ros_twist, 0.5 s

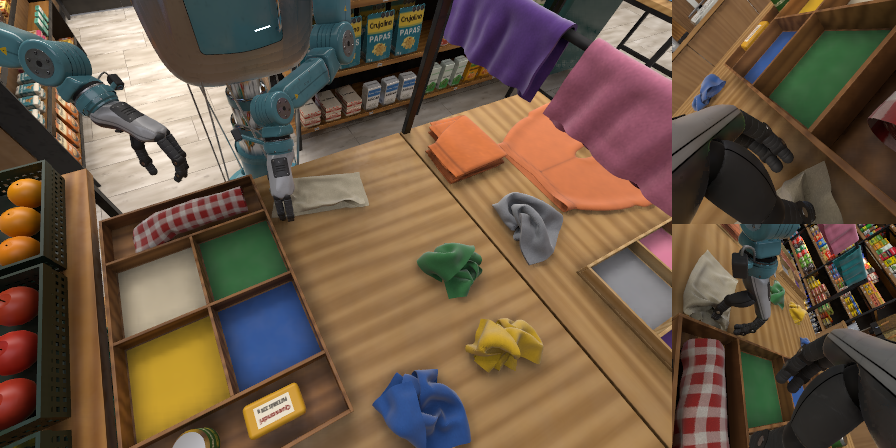R 384 -244 914, 31 -4 -95, 64 75 17, 54, tips 15 12 125, 21 81 126, 4 82 125. L 459 -40 777, 0 0 -100, -99 17 0, 44, tips 15 -18 124, 21 -76 126, 4 -77 125. Base. Camera 891 -125 1379, -47 25 -85, 42 91 4

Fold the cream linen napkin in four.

right_twist: {linear: {x: -0.002, y: -0.001, z: 0.000}, angular: {x: 0.00, y: 0.00, z: 0.00}}
right_gripper: {position: 0.054}
right_thumb: {thumb_x: 0.000, thumb_y: 0.000, thumb_z: 0.000}
right_index: {index_x: 0.000, index_y: 0.000, index_z: 0.000}
right_middle: {middle_x: 0.000, middle_y: 0.000, middle_z: 0.000}
left_twist: {linear: {x: -0.001, y: -0.002, z: -0.011}, angular: {x: 0.00, y: 0.00, z: 0.00}}
left_gripper: {position: 0.043}
left_thumb: {thumb_x: 0.000, thumb_y: -0.002, thumb_z: 0.000}
left_index: {index_x: 0.000, index_y: 0.003, index_z: 0.000}
left_middle: {middle_x: 0.000, middle_y: 0.002, middle_z: 0.000}
cmd_vel: {linear: {x: 0.000, y: 0.000}, angular: {z: 0.000}}
